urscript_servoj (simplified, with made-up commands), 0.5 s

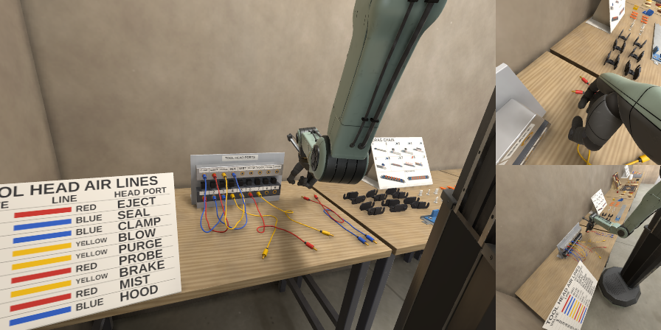R joints 67 12 81 -10 -70 71, 303 -526 98, 44 4 -90, -58 -75 -31, 9, tips 22 36 128, 23 77 130, 8 53 89, -13 49 80. Torso joints 831. Base. Camera 103 386 491, 41 -85 -32, -89 -45 6
servoj([1.1721, 0.2127, 1.4122, -0.1763, -1.2223, 1.2369])
rq_move(234)
set_thumb([0.022, 0.036, 0.128])
set_index([0.023, 0.077, 0.130])
set_middle([0.008, 0.053, 0.089])
set_ring([-0.013, 0.049, 0.080])
set_torso([0.831])
set_base([0.000, 0.000, 0.0000])

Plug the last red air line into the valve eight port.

servoj([1.2429, 0.3385, 1.0162, -0.4158, -0.8102, 0.9947])
rq_move(235)
set_index([0.023, 0.077, 0.131])
set_ring([-0.013, 0.048, 0.079])
set_base([0.000, 0.000, 0.0005])
